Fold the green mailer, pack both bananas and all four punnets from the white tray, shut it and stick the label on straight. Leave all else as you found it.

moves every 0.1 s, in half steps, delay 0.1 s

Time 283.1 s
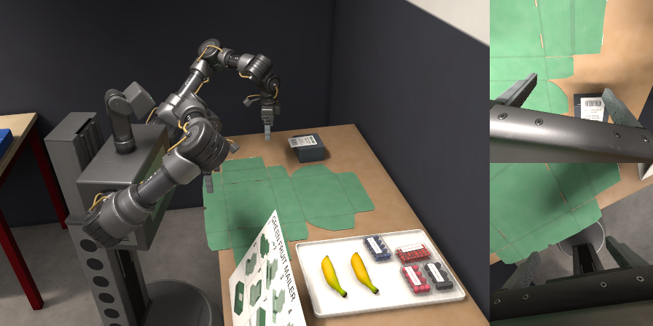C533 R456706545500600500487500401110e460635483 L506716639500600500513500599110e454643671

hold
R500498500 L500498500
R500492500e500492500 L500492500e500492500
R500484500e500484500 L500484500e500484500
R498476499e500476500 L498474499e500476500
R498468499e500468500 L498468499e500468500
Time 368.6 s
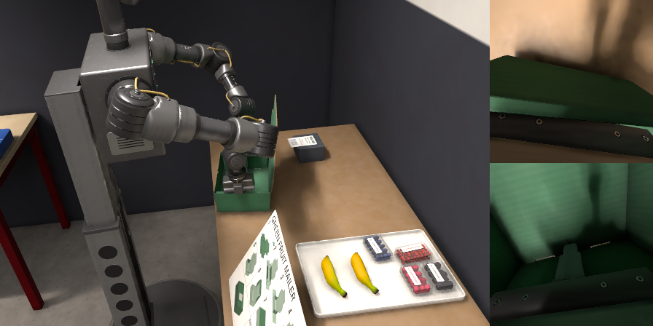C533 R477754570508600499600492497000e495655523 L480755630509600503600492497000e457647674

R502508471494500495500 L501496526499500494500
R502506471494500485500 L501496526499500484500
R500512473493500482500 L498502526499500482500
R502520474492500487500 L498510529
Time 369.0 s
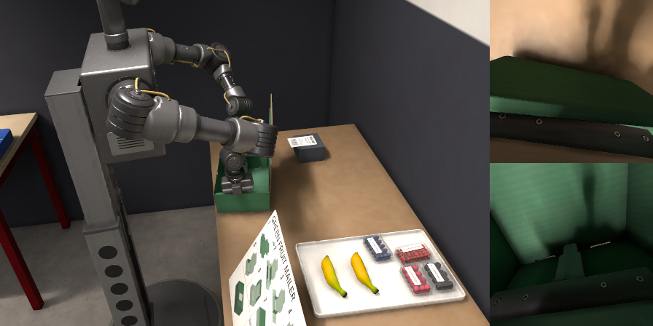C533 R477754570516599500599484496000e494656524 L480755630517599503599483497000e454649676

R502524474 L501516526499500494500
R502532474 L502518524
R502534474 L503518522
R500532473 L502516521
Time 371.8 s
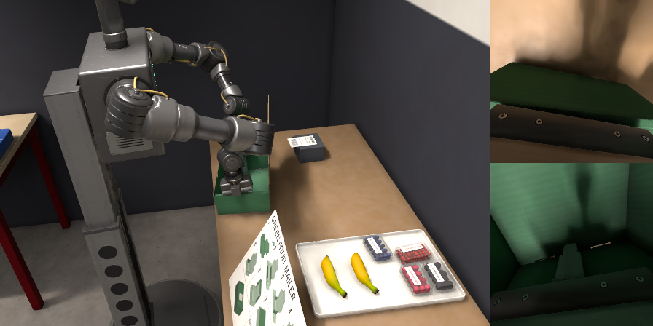C533 R478755568517599497598483497000e493656525 L480755631517599501599483496000e453648678

R500530487 L500530517
R498528486 L497528518
hold
L497522518
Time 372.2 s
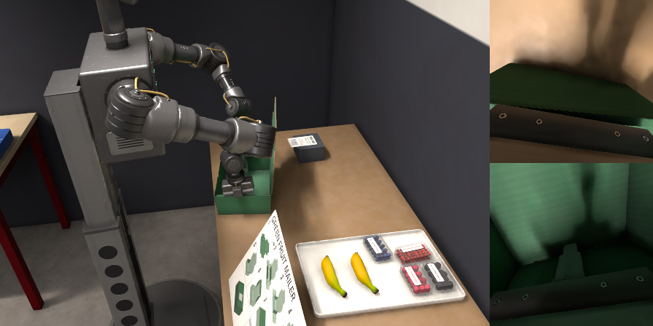C533 R478757568514599497599486497000e493656524 L480757631514599502599486496000e454649676

hold
hold
hold
R498510496498500499500 L497508508501498498500
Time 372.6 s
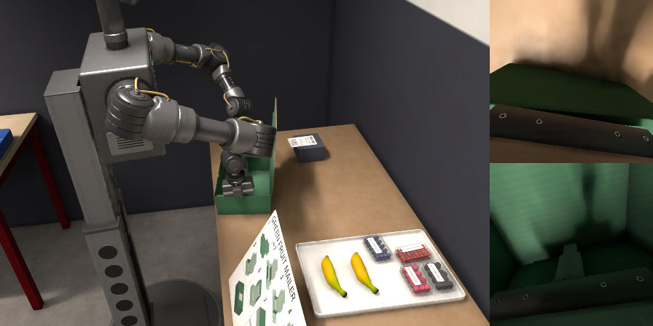C533 R478757568513599497599487497000e493656524 L480757631514599502599486496000e454649676

R498500503498500509500 L496498502501498508500
R504494501498502506500 L504494505501498506500
R505494494 L504494508
R501494488 L501494508
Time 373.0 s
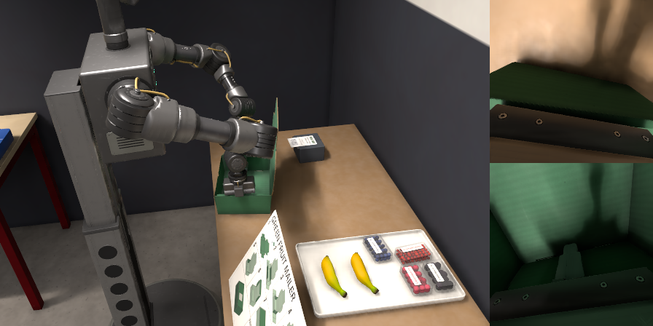C533 R478756569507600497600493497000e494656523 L480756632507600502600493497000e456648675

R500494487 L500494513
R501494486 L501494516
R502496484 L502494517
L502496517
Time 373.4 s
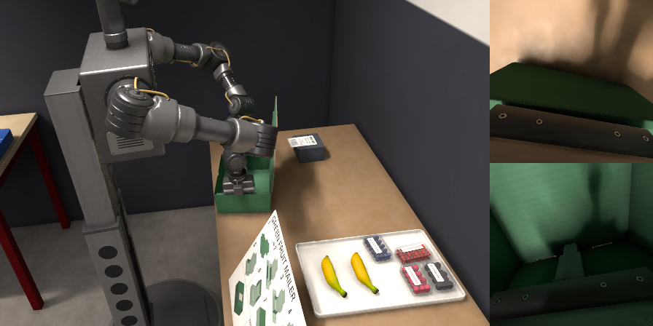C533 R477755569508600498600491496000e495655522 L480755631509600501600491497000e455647676

hold
R500502483
hold
hold
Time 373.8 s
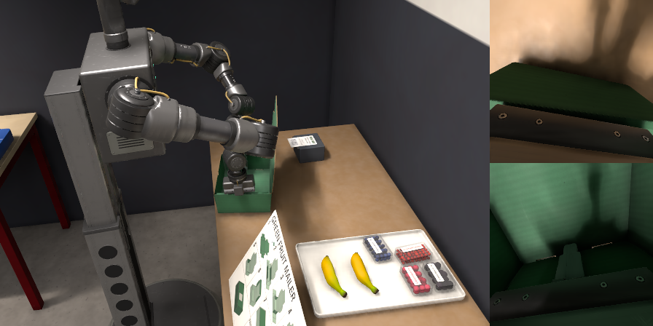C533 R478754568509600498600491496000e495655522 L480755631509600501600491497000e455647676

hold
R502502484497498490500 L501500518504498491500
R502504484496498482500 L501502518503498482500
R499510484496500485500 L498510519505498484500
R499518484497500490500 L498516519504498491500
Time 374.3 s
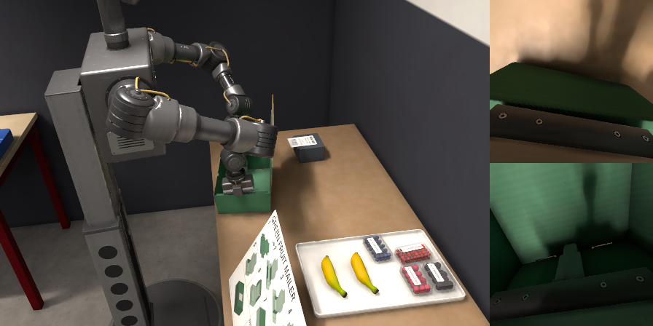C533 R478755568516599498599484497000e493656524 L480755631516599501599484497000e452648678

R499526484496500495500 L498524519
R498530486 L500528517
R498530486 L498528516
L497526518
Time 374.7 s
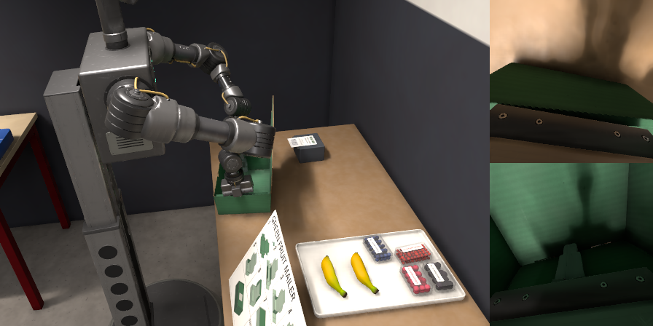C533 R478756568516599497599484497000e493656525 L480756631516599502599484497000e453649677

R497524488
L497522518501498488500
hold
hold
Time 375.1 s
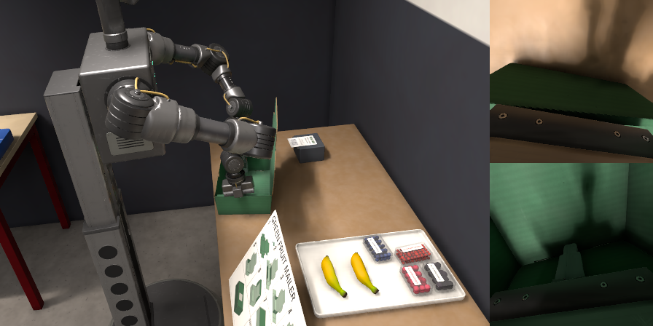C533 R478757568514599497599486497000e493657524 L481757631514599502599486496000e454649677

hold
hold
hold
hold
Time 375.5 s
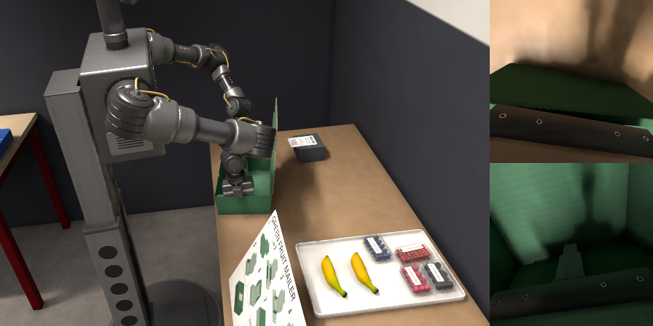C533 R478757568514599497599486497000e493657524 L481757631514599502599486497000e454649677

hold
hold
hold
hold
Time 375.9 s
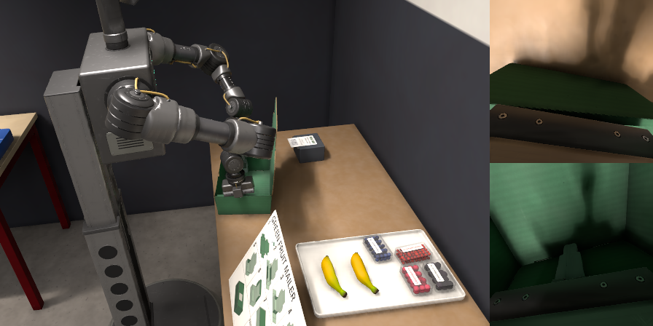C533 R478757568514599497599486497000e493657524 L481757631514599502599486497000e453649677

R500508490491504488500e488504523 L504508515507500488500e497504500
R503498490486506489500e486496535 L510496513512500487500
R509488492 L514488511
R507488490 L512486511
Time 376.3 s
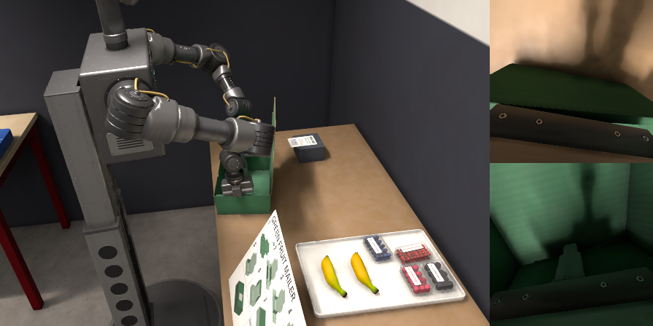C533 R478756568515599493599485496000e492656528 L481756631516599505599484495000e455648675

R504496491 L506494512
R503506490 L503504510
R501514488 L501512508
R500518490 L500518510
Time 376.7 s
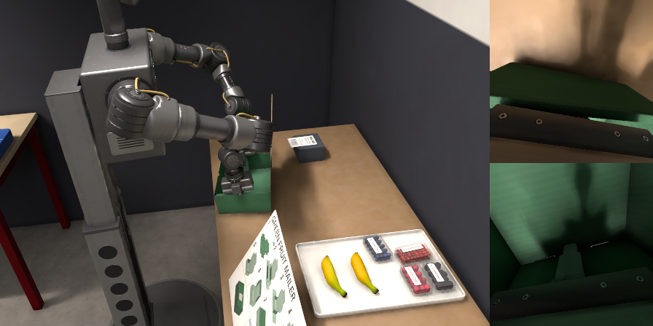C533 R479755569518598493598482495000e492656528 L482755631519598506598481495000e455648676

R500524490 L500524510
R500528490 L500528510504500498500
R498532489 L500530510
R498532489 L500532510
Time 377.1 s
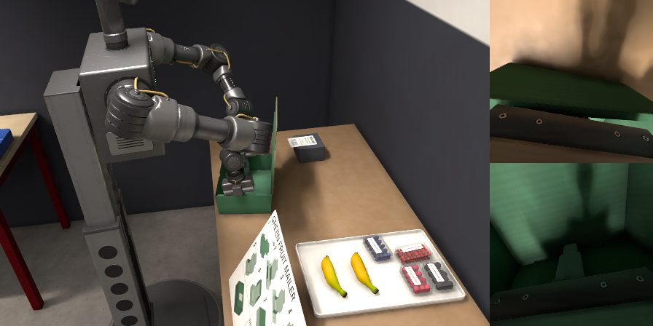C533 R479757569515599493599485496000e492656528 L482757631516598507599484495000e456649674

R498532489 L500532510
R500534490 L500534510
R501534488 L502534511
hold
